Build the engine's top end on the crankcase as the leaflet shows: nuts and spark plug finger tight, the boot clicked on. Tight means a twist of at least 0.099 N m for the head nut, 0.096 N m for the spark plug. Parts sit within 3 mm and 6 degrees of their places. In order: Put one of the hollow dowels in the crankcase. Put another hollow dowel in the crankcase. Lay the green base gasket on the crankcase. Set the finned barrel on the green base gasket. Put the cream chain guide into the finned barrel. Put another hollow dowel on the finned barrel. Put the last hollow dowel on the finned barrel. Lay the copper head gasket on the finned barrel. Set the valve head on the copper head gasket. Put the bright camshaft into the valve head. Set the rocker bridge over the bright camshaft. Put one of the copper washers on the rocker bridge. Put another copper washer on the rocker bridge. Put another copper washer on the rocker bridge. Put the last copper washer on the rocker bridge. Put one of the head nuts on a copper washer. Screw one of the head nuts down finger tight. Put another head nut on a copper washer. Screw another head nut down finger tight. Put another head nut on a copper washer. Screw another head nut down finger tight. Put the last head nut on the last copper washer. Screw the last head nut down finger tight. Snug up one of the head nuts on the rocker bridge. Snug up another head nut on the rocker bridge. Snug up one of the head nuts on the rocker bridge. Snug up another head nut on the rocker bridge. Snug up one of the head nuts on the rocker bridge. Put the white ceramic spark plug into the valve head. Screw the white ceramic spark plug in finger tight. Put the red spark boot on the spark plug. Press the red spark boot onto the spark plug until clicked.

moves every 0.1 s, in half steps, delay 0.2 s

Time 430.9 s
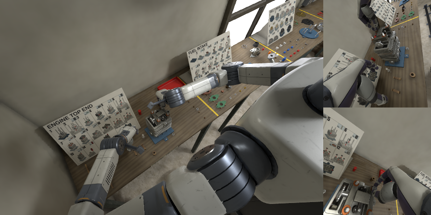C558 R493683366499600500461500592001t516535624i517558625m507545562r490543556l478541551e578638381 L456697321499600500478500403082t515502624i524405625m506405625r490460566l479461559e448612225

Rt500498500i500503500
Rt500496500i500504500
Rt500492500i499508500m500500502r500499502l500499502
Rt500490500m500499507r500498506l500499503
Rt500490501m500499506r500499505l500499505
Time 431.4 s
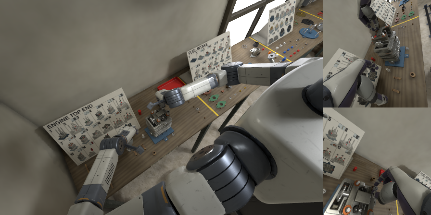C558 R493683366500600500461500592005t515533624i517562625m507545562r490543556l478541551e577638381 L456697321500600500478500403082t515502624i524405625m506405625r490460566l479461559e448612225

Rt499490501i499501500m500500506r500499505l500499505
R503500497500484500500m500500506r500499505l500499504
R502498496500464500500t499491502l501499503
R501498501500436500500m500500502r500499503
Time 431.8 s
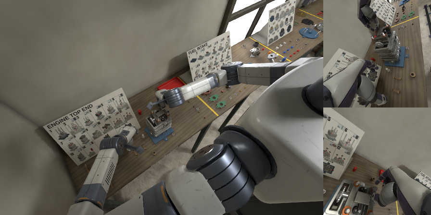C558 R493683366500600500461500592014t516527623i515568626m507544570r490541562l478540557e577638381 L456697321500600500478500403082t515502624i524405625m506405625r490460566l479461559e448612225

R500498503500412500500m500500501e555460558
R501498504500394500500t500502500e561446566
R501496501500388500500t500505500e555438563
R503496500500388500500t500505499e544434555
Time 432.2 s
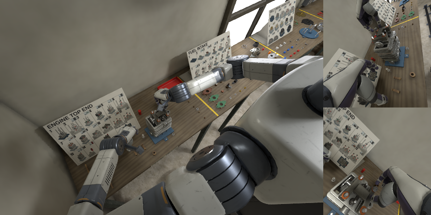C558 R493682365500600500430500572021t515520625i515567626m507544573r490540566l479539559e584634388 L456697321500600500478500403082t515502624i524405625m506405625r490460566l479461559e448612225

R500496500499392501500e524426546
R499498501499398501500e505426537
R497498503499408501500t500501500
R498498504499416501500
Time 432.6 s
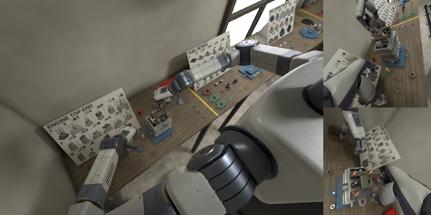C558 R493682365501600501400501500015t515526624i515567626m507544574r490540566l479539559e592622398 L456697321499600500478500403082t515502624i524405625m506405625r490460566l479461559e448612225

R498498504497420500500
R499498501497422500500
R497498500499420501500
R499498499500408500500
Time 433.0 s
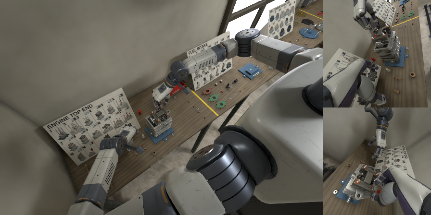C558 R493682366501600501415501447014t515526624i515567626m507544574r490540566l479539559e589612402 L456697321500600500478500403082t515502624i524405625m506405625r490460566l479461559e448612225

R500500500500396500500
R500500500500390500500
R499500499500388500500
R499500499500388500500e392484437
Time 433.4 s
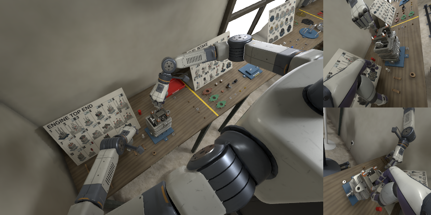C558 R493682366500600501453501412014t515526624i515567626m507544574r490540566l479539559e580615397 L456697321499600500478500403082t515502624i524405625m506405625r490460566l479461559e448612225

R500502500501390499500e394478430
R501502501501406499500e411480436
R500502500501430499500e435488446
R500502503501460499500e463492467
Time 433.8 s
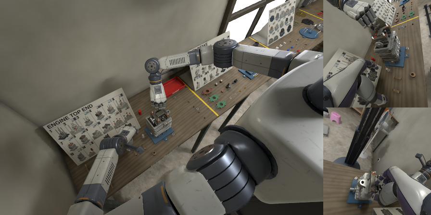C558 R493682366499600500523500403014t515526624i515567626m507544574r490540566l479539559e562614386 L456697321499600500478500403082t515502624i524405625m506405625r490460566l479461559e448612225

hold
hold
hold
hold
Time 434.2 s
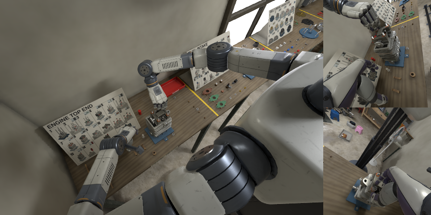C558 R493683366500600499553500415014t515526624i515567626m507544574r490540566l479539559e553612379 L456697321500600500478500403082t515502624i524405625m506405625r490460566l479461559e448612225

hold
Rt500505500i500494500
hold
Rt500505500i501494500
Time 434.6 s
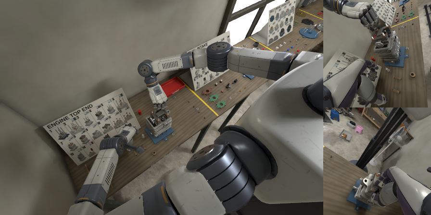C558 R493682366500600500553500415014t515526624i515567626m507544574r490540566l479539559e553612379 L456697321500600500478500403082t515502624i524405625m506405625r490460566l479461559e448612225

Rt500504500i501494500
Rt500504500i501494500
Rt500504500i501494500
Rt500501500i500497499
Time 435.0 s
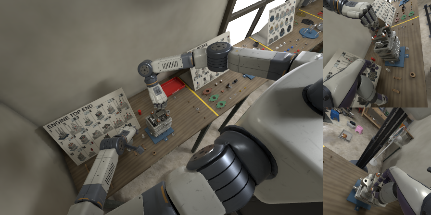C558 R493682366500600500553500415005t515532624i516560626m507544574r490540566l479539559e553612379 L456697321500600500478500403082t515502624i524405625m506405625r490460566l479461559e448612225

Rt500506498i501492497r500500499
Rt501513495i502486494m500500497r500500497l500500498
Rt501517494i503481493l500500497
R500500500500502500500i503482493m500500497r500500497
R500500500500520500500m500500497r500500497l501500497
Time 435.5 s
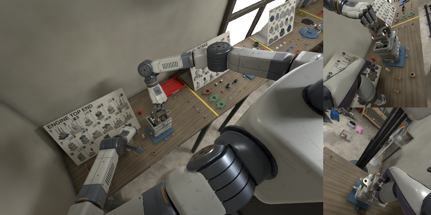C558 R493682366500600500553500415002t515534624i516558626m507544573r490540565l479539559e553612379 L456697321500600500478500403082t515502624i524405625m506405625r490460566l479461559e448612225

R500500500500542500500m500500497r500500497
R500500500500572500500m500500497r500500497l500501498
R500500500500596500500m500500497r500501497l500500498e586516567
R500500500500608500500e603514570
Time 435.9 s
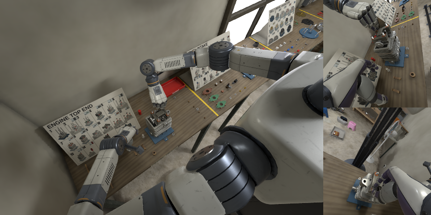C558 R493683366500600500543500410001t515535624i516557626m507544569r490540561l480539555e556613381 L456697321500600500478500403082t515502624i524405625m506405625r490460566l479461559e448612225

R500500500499612501500t503516494m500500497r500501498l500501498e605508563
R500500500500612503500
R501500501500610503500m500500497r500501498
R501500501499598501500
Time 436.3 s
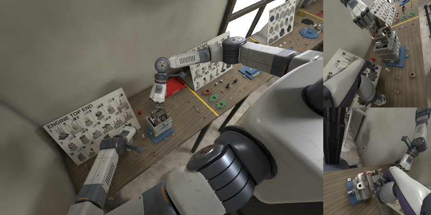C558 R493683366501600501469501405001t514535624i516557626m507544565r490541558l479540552e573616393 L456697321500600500478500403082t515502624i524405625m506405625r490460566l479461559e448612225

R501500501499586501500m500501498r500501499l500501499
R501502501500578500500
R501502501500576500500e525494512
R501502501500578500500e521514502
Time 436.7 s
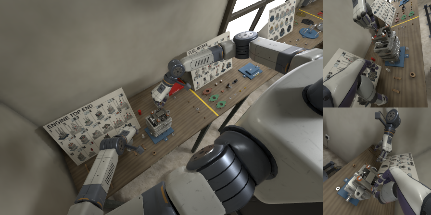C558 R493683366500600500419500441001t514535624i516557626m507545563r490542556l479541551e587614400 L456697321500600500478500403082t515502624i524405625m506405625r490460566l479461559e448612225

R503502500503580500500e520540492
R503502500503590500500e512558478
R501502501503600500500
R500500500501610499500
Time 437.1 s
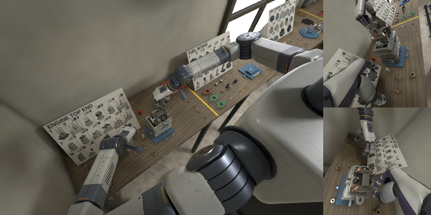C558 R493683366500600500401500489001t514535623i516557626m507545562r490542556l479541551e591615401 L456697321500600500478500403082t515502624i524405625m506405625r490460566l479461559e448612225

R500500500503612500500t505515495r499501499
R500500500503612500500e443558441
R501500499503608500500e435548438
R500500497501592499500e438536443
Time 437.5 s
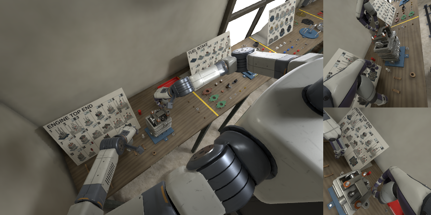C558 R493683366500600499417500555001t515535624i516557626m507545562r490543556l479541551e589629393 L456697321500600500478500403082t515502624i524405625m506405625r490460566l479461559e448612225

R500500497503568497500e449526452
R500498497503538497500
hold
R500500497
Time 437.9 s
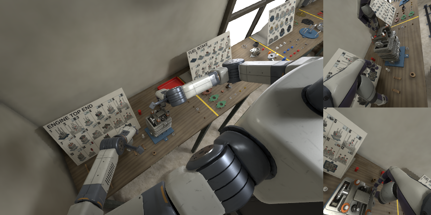C558 R493683366499600500458500591002t515535624i516557626m507545562r490543556l479542551e579636383 L456697321500600500478500403082t515502624i524405625m506405625r490460566l479461559e448612225

hold
Rt503515495i503484494
Rt501507498i501492497
Rt500499500i500501500
Rt500497500i499502500
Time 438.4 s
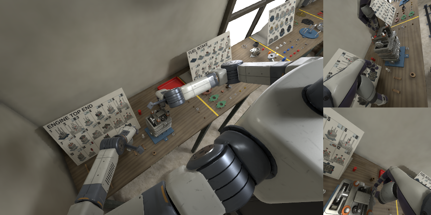C558 R493683366500600500461499592002t515535624i516557626m507545562r490543556l479542551e577637382 L456697321500600500478500403082t515502624i524405625m506405625r490460566l479461559e448612225

Rt501495500i500504500
Rt500492500i499509499m500499503r500498502l500499501
Rt500495500i499509499m500500504r500499504l500499503
Rt500495501i500505500m499499506r500499505l500499504
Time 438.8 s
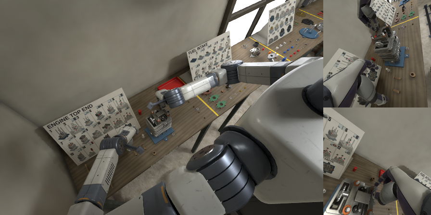C558 R493682366500600500461500592007t515531624i516561626m507545562r490543556l479541551e577637382 L456697321500600500478500403082t515502624i524405625m506405625r490460566l479461559e448612225

Rm499500506r500499506l500499505
R500500500500488500500m500500506r500499505l500499505
R500498500500468500500i500499500m500500502r500499505l500499504
R501498501500438500500t500498500m500500502
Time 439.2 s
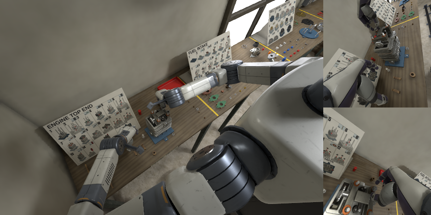C558 R493682366500600500460500592015t515526624i515568626m506544570r490541562l479540556e577637382 L456697321500600500478500403082t515502624i524405625m506405625r490460566l479461559e448612225

R501498501500412500500t500499500m500500502e557460559
R501498501499394499500t500501500e562448565
R503498500499388499500m500500502e557438562
R501500499499390501500e545436553
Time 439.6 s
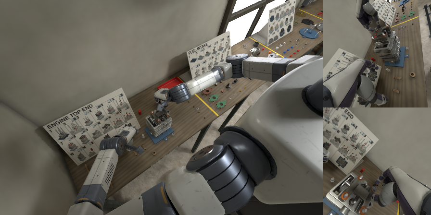C558 R493682365500600501425500567016t515525625i515568626m506544573r490540566l479539559e583633388 L456697321500600500478500403082t515502624i524405625m506405625r490460566l479461559e448612225

R500500500499392501500m500499501
R499500501497398500500
R499498501497408500500
R498498504499418501500
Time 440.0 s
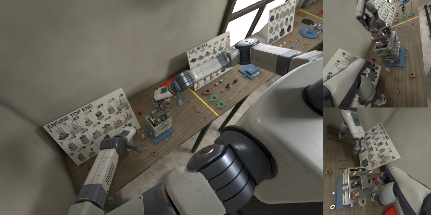C558 R494682365501600501400501501015t515526625i515568626m506544574r490540566l479539559e591621399 L456697321500600500478500403082t515502624i524405625m506405625r490460566l479461559e448612225

R498498504499424501500
R497498503499424501500
R497498500497424500500
R499498499497412500500e462544469
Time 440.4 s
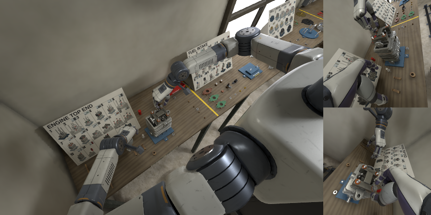C558 R493682366501600501414501450014t515526625i515568625m506543574r490540566l479539559e589611402 L456697321499600500478500403082t515502624i524405625m506405625r490460566l479461559e448612225

R499498499499402501500
R500500497499392501500
R497500500500388500500
R499502499501388499500
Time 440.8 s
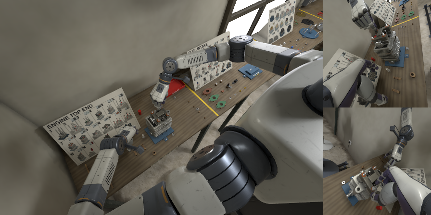C558 R493682366500600500456500410014t515526625i515567625m506543574r490540566l479539559e581617397 L456697321499600500478500403082t515502624i524405625m506405625r490460566l479461559e448612225

R499504499501388499500e390476431
R499504499501404499500e405474433
R500504503501424499500
R500504503503452500500
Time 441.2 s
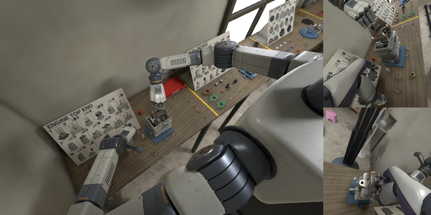C558 R493682365499600499519499402014t515526625i515567625m506543574r490540566l479539559e563616386 L456697321499600500478500403082t515502624i524405625m506405625r490460566l479461559e448612225

R501502504503476500500
hold
hold
hold
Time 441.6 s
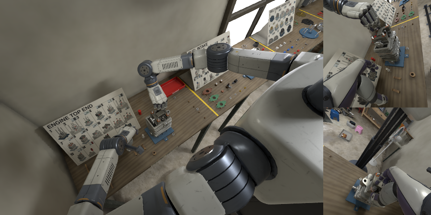C558 R493683365500600499553500415014t515526625i515567625m506543574r490540566l479539559e553613378 L456697321500600500478500403082t515502624i524405625m506405625r490460566l479461559e448612225

hold
R499500499t500503500i500498500
Rt500506500i500495500
Ri500495500
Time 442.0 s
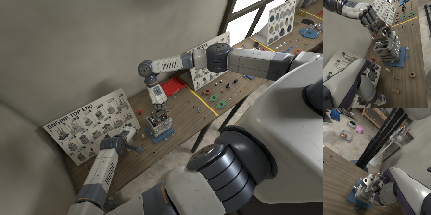C558 R493683366500600500553500415014t515526625i515567625m506543574r490540566l479539559e553613378 L456697321500600500478500403082t515502624i524405625m506405625r490460566l479461559e448612225

Rt500505500i500495500
Rt500505500i501495500
Rt500505500i501494500
Rt500503500i501494500
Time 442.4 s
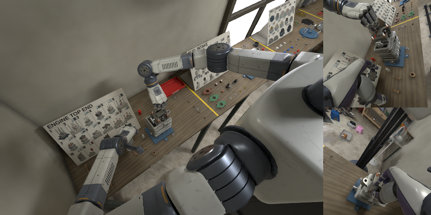C558 R493683366500600500553500415005t515533625i515562626m506543574r490540566l479539559e553613378 L456697321500600500478500403082t515502624i524405625m506405625r490460566l479461559e448612225

Rt500503499i500497499
Rt500510496i501491496m500500498r500500498l500500499
Rt501517494i502486494m500500497r500500497l501500497
Rt502519493i503484493m500500497
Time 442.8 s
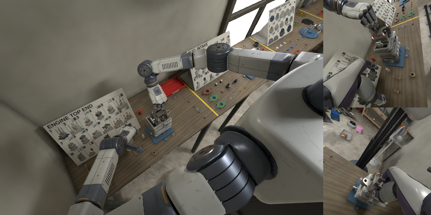C558 R493683366500600500553500415003t515534625i516559626m506543574r490540566l479539559e553613378 L456697321500600500478500403082t515502624i524405625m506405625r490460566l479461559e448612225

R500500500500514500500t502517494i503484494m500500497r500500497l501501497
R500500500500534500500m500500497r500500497l500500498
R500500500500564500500m500500497l500500498
R500502500500590500500m500500497r500501497l500500498e579516563
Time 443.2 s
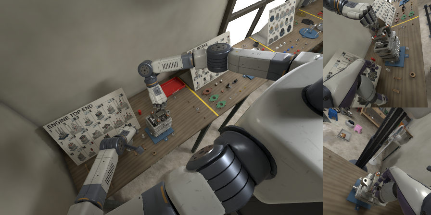C558 R493683366500600500549500413000t515535624i517558625m507543570r490540562l479540556e553613379 L456697321500600500478500403082t515502624i524405625m506405625r490460566l479461559e448612225

R500502500500606500500e599516569
R501502501499612501500m500500497r500501497l500501498e606514565
R500500500499612501500e605512555
R500500500499612501500m500500497r500501498e597502549
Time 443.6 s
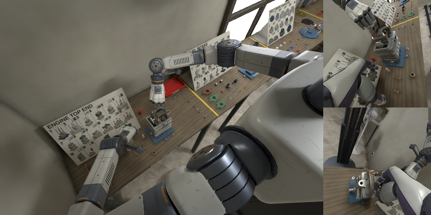C558 R493683366500600501502501400000t515535624i517558625m507544567r490541559l479540553e566616389 L456697321500600500478500403082t515502624i524405625m506405625r490460566l479461559e448612225

R501500499499604501500t504517494m500501498r500501498l500501499
R501500499499592501500
R500500497500584500500e542492518
R500500497500578500500e531500509
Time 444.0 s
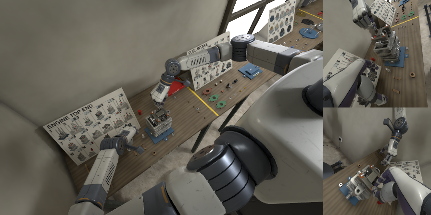C558 R493683366500600500430500429000t513536624i517558625m507544564r490542557l479541552e584616398 L456697321500600500478500403082t515502624i524405625m506405625r490460566l479461559e448612225

R500502497500578500500e525516501
R500502497500578500500t506517494m500501499r500501499l500501500e519532491
R500502497500588500500
R499500499503598500500
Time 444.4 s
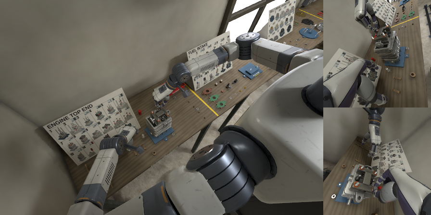C558 R493683366500600499404500473000t513536624i517558625m507545564r490542556l479541551e591616401 L456697321500600500478500403082t515502624i524405625m506405625r490460566l479461559e448612225

R499500499503606500500
R500500497503612500500e462570445
R499500496501614499500e445560439
R499500496501612499500e432552432
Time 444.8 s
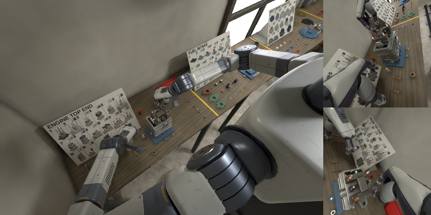C558 R493683366500600499406500535001t514536624i517558625m507546563r490543556l478542551e592627395 L456697321499600500478500403082t515502624i524405625m506405625r490460566l479461559e448612225

R499500496501596499500t507517494e436540436
R497500497501574499500
R497500497503544497500
hold
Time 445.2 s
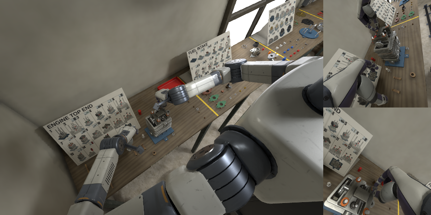C558 R493683366499600499449500586001t514536624i517558625m507546563r490543556l478542551e582637384 L456697321499600500478500403082t515502624i524405625m506405625r490460566l479461559e448612225

hold
hold
Rt503509497i501491497
Rt500501500i500499500
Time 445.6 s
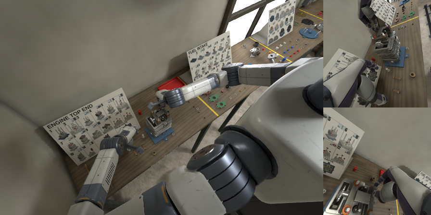C558 R493683366499600500461500592001t515536624i517558625m507546563r490543556l478542551e578639380 L456697321499600500478500403082t515502624i524405625m506405625r490460566l479461559e448612225

Rt500498500i500502500
Rt500496500i500504500
Rt501492500i500507500m500500502r500499502l500499501
Rt501491500i499507500m500499503r500498504l500498503
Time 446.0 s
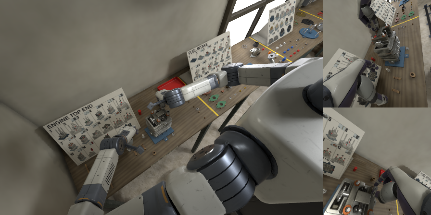C558 R493683366499600500461500592004t514534624i516560626m507546563r490543556l478542551e578639380 L456697321500600500478500403082t515502624i524405625m506405625r490460566l479461559e448612225

Rt501492500m500500506r500497506l500499504
Rt501494500i499501500m500500506r500498506l500499505
Rt502496500m499500506r500500506l500499505
Rm499500503
